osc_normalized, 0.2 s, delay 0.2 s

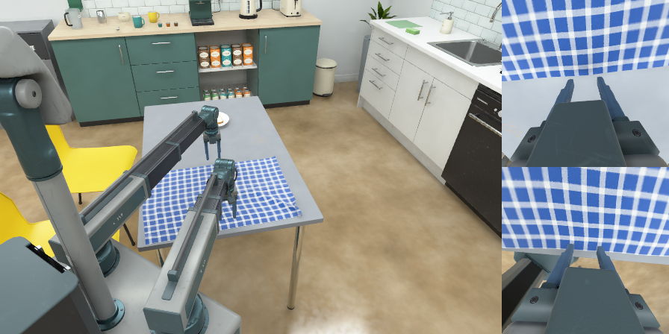R 530 31 780, 0 0 -100, 71 -70 0, 45. L 829 329 779, 0 -1 -100, -70 71 -1, 45. Camera -264 -586 1763, 68 43 -59, 54 -84 0

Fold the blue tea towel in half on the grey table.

[-0.026, -0.035, -0.001, -0.001, 0.001, 0.027, -0.14, -0.064, -0.002, -0.001, 0.013, 0.005, 0.014, -0.14]
